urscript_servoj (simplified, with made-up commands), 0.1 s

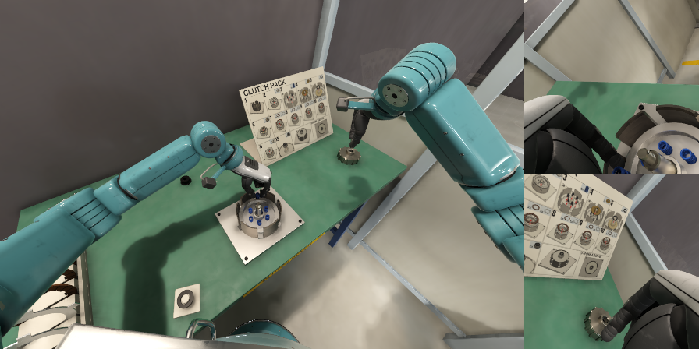R joints 69 30 -44 106 34 -106 54, 557 -190 248, 4 -1 -100, 98 -17 4, 9, tips 15 30 125, 15 63 126, 6 44 74. L joints 56 28 -54 99 72 -73 -25, 463 53 101, 0 0 -100, -19 98 0, 2, tips 15 -35 125, 16 -58 126, 6 -44 69. Torso joints 341. Base. Camera 135 7 546, 67 7 -74, 10 -100 0
right: servoj([1.2057, 0.5300, -0.7763, 1.8535, 0.5985, -1.8462, 0.9393])
right: rq_move(232)
right: set_thumb([0.015, 0.030, 0.125])
right: set_index([0.015, 0.063, 0.126])
right: set_middle([0.006, 0.044, 0.074])
left: servoj([0.9798, 0.4969, -0.9355, 1.7277, 1.2614, -1.2822, -0.4312])
left: rq_move(251)
left: set_thumb([0.015, -0.035, 0.125])
left: set_index([0.016, -0.058, 0.126])
left: set_middle([0.006, -0.044, 0.069])
set_torso([0.341])
set_base([0.000, 0.000, 0.0000])

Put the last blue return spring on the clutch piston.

right: servoj([1.2051, 0.5310, -0.7754, 1.8543, 0.5993, -1.8458, 0.9393])
left: servoj([0.9313, 0.4889, -0.9556, 1.6888, 1.2295, -1.2291, -0.4757])
left: rq_move(255)
left: set_thumb([0.016, -0.039, 0.124])
left: set_index([0.017, -0.053, 0.125])
set_base([0.000, 0.000, 0.0002])
